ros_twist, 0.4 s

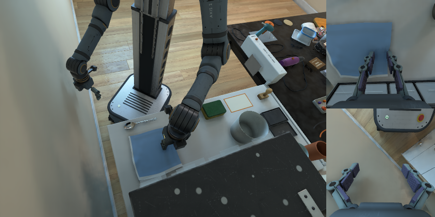R 314 -155 614, 0 0 -100, 0 100 0, 106. L 438 351 822, 1 0 -100, -68 73 0, 33. Camera 655 334 1450, -48 -10 -87, -42 90 13

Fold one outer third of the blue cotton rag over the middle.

right_twist: {linear: {x: 0.000, y: 0.000, z: 0.000}, angular: {x: 0.00, y: 0.00, z: 0.00}}
right_gripper: {position: 0.106}
left_twist: {linear: {x: 0.000, y: 0.000, z: 0.001}, angular: {x: 0.00, y: 0.00, z: 0.00}}
left_gripper: {position: 0.029}
